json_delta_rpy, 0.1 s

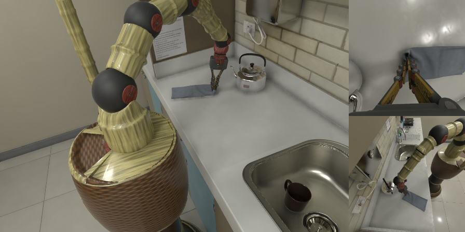R 564 457 931, -19 6 -98, -92 35 20, 4. Camera 59 -608 1654, 17 77 -61, 94 -32 -15

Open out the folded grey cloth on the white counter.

{"arm": {"position": {"x": 3.5, "y": -2.2, "z": -0.1}, "rotation": {"roll": -0.1, "pitch": -0.5, "yaw": 0.0}, "grip": 0.00}}
